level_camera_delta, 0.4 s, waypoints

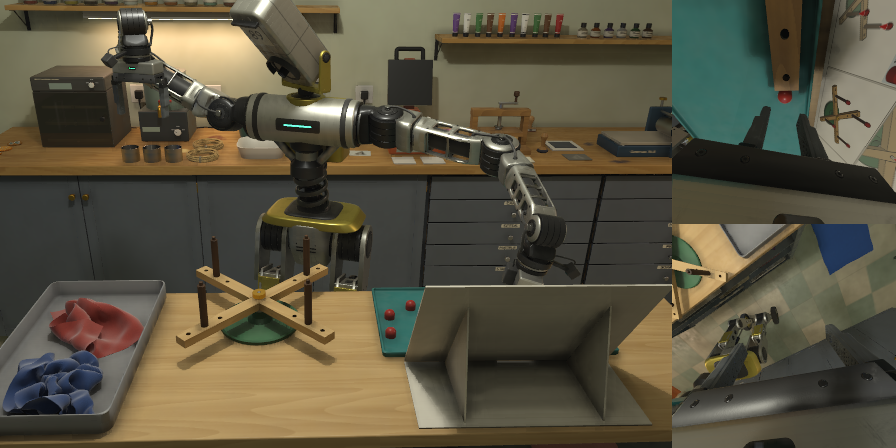R -470 353 1476, 0 100 0, -97 0 26, 110. L 377 689 1091, -19 98 5, -23 0 -97, 38. Base. Camera 761, 0 40 92, 100 -1 0

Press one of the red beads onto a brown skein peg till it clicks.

R500500500 L500505500500499500500 B500500500
